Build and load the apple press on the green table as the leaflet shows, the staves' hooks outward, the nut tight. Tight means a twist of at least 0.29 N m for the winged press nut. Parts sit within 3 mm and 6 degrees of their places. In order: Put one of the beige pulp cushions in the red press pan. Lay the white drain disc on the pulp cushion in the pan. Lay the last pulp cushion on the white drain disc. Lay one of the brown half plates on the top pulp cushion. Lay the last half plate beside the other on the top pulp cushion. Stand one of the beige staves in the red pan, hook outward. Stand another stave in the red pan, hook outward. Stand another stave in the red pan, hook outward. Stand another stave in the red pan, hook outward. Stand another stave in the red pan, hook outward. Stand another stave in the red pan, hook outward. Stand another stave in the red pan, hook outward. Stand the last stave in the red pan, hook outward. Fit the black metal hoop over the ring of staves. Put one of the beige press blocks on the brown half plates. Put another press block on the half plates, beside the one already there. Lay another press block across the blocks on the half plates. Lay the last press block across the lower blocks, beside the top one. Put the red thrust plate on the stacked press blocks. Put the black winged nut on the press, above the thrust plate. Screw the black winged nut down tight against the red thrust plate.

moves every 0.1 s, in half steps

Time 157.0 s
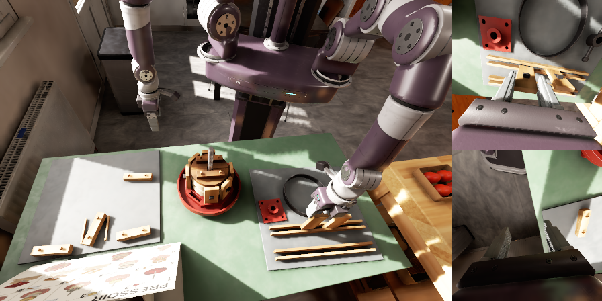C553 R446661402500600500510500401070e459535408 L584658314500600500600500508045e586536339

L500486500
hold
hold
hold
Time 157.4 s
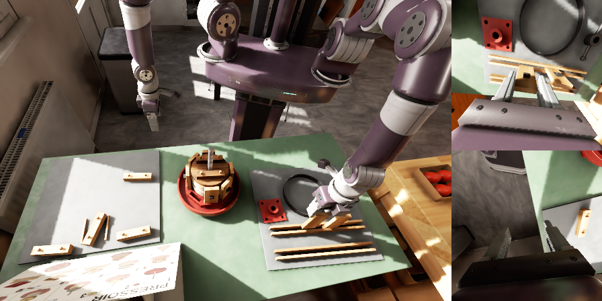C553 R445661402500600500510500401070e459535408 L584657313500600500600500508045e586535339

hold
L501498504
hold
hold
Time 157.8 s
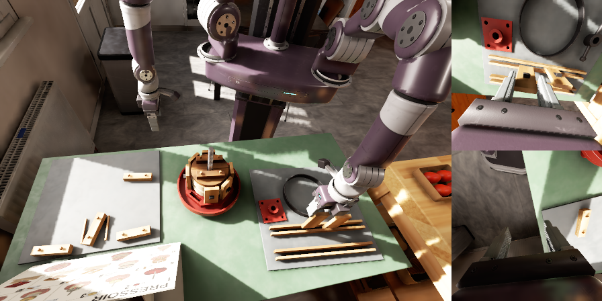C553 R446661402500600500510500401070e459535408 L584657314500600500600500508045e586535339

hold
L485494516500504500500
L464488532500510500500
L447482546500516500500
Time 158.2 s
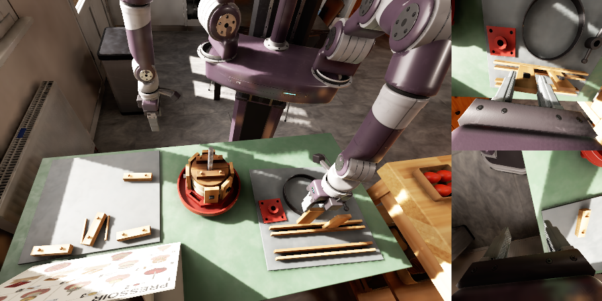C553 R446661402500600500510500401070e459535408 L578655318500600500600500503045e583533341

L435480557500520500500
L429480562500522500500
L426482561501524502500
L426484564501526502500
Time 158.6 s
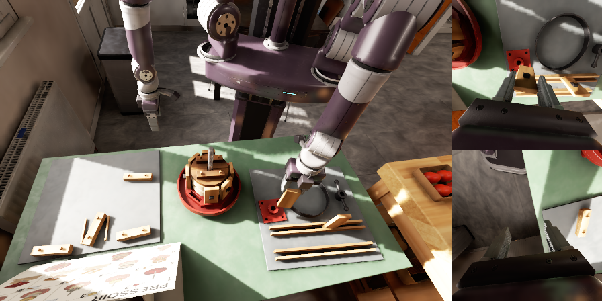C553 R445661402500600500510500401070e459535408 L562651331501600499599499486045e571528348

L425486567501526502500
L424490565501526502500
L423496564501526502500
L418494565501526502500
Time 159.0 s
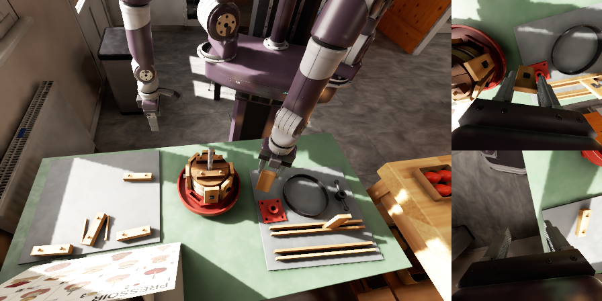C553 R445661402500600500510500401070e459535408 L545650345501600499594499467045e558525358

L417490563502526503500
L416492561502528503500
L421494558501528502500
L422494552501526502500
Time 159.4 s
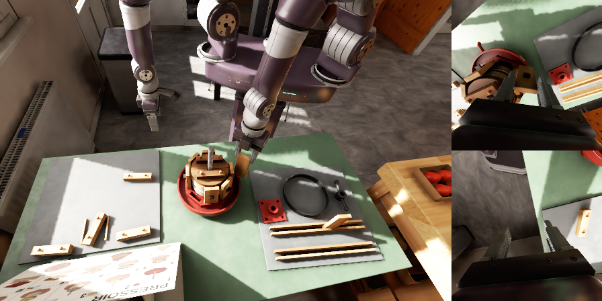C553 R445661402500600500510500401070e459535408 L527648358500600499585499448045e546525370

L425494544501522502500
L436496531501518502500
L450500520501514502500
L473508511501508502500
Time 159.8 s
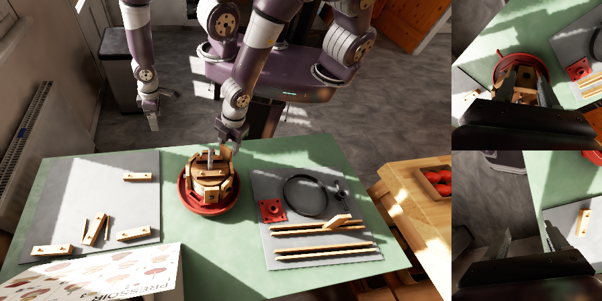C553 R445661402500600500511500401070e459535408 L514648364500600499578499438045e539527377

L491510502
L500508500
hold
hold
hold
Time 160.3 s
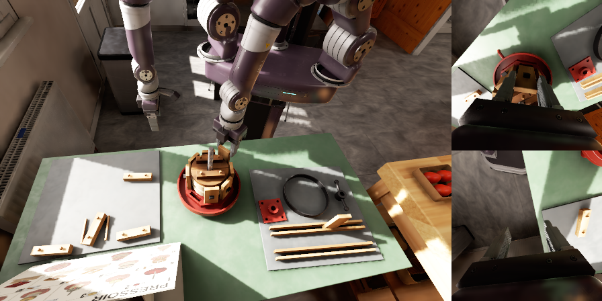C553 R445661402500600500511500401070e459535408 L513650364500600500578500437045e538528376

L501504502
L501510502
L503512500
L503508500
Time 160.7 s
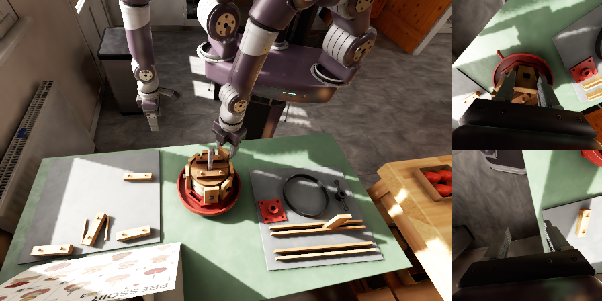C553 R445661402500600500510500401070e459535408 L513652364500600500578500437045e537530376

L503504500
L502502503
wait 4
L503498500
hold
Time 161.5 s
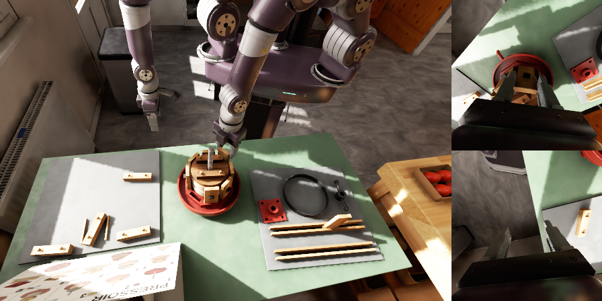C553 R445661402500600500510500401070e459535408 L513653364500600500578500437045e536531376

L503498500
hold
L503498500
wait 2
L500500500
L500504500
L500506500
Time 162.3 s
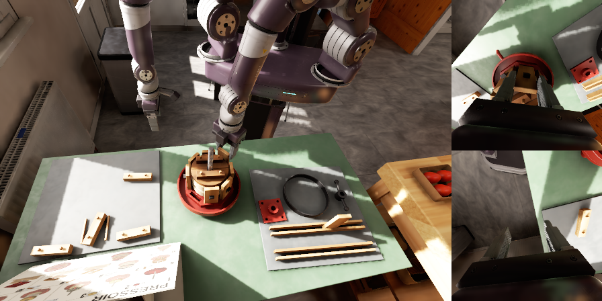C553 R445661402500600500510500401070e459535408 L513653364500600500578500437045e536531376

L501508502
L501510502
L503508500
L503504500
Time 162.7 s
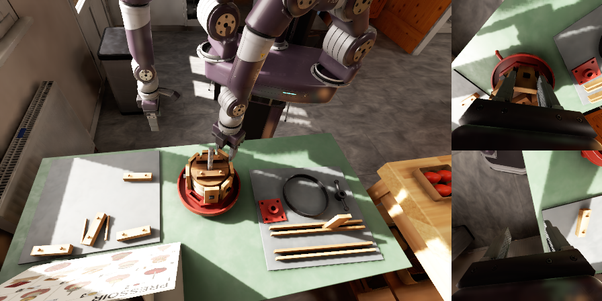C553 R445661402500600500510500401070e459535408 L513656364500600500578500437045e535533375

hold
hold
hold
L502506503
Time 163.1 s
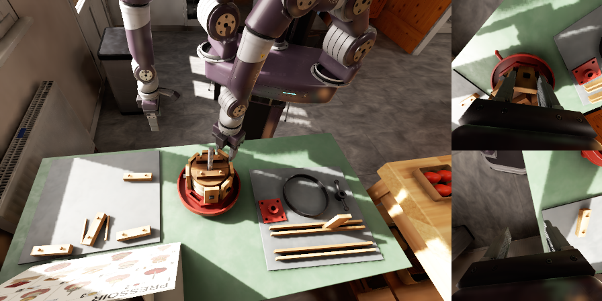C553 R445661402500600500510500401070e459535408 L513656364500600500578500437045e535533375

L502514503
L502514503
L501510502500502500514
L501506502500502500505
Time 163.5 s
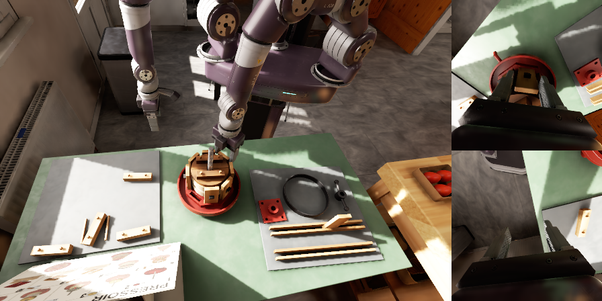C553 R445661402500600500510500401070e459535408 L513659364500600499577499437059e534536375

L501502502501500502500
L504498502
hold
hold
hold
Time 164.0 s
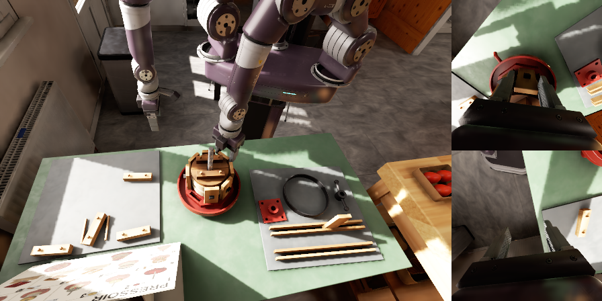C553 R445661402500600500510500401070e459535408 L513659364500600500578500437050e534536375

L500474500
L503450500499500498500
L513444498499498498500
L526450491500494500512
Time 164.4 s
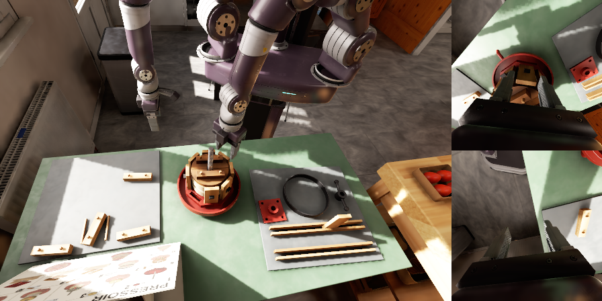C553 R445661402500600500510500401070e459535408 L514651364500600499578500437050e537529376

L551460478500488500500
L576472465500482500500
L589484458500480500500
L592492453500480497500
